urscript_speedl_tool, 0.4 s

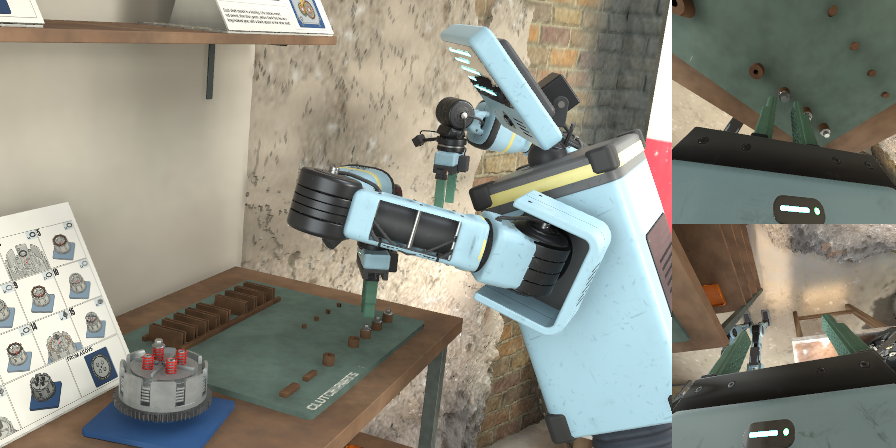R 292 411 2008, 0 100 0, 35 0 94, 100. L 107 534 1554, 0 100 0, -8 0 100, 22. Base. Camera 602, 2 24 97, 100 -9 0

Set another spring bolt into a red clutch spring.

speedl(in_tool([0.000, 0.000, 0.000, 0.00, 0.00, 0.00]), a=5) # right
rq_move(23) # right
speedl(in_tool([0.000, 0.000, 0.030, 0.00, 0.00, 0.00]), a=5) # left
rq_move(204) # left
set_base([0.000, 0.000, 0.000])
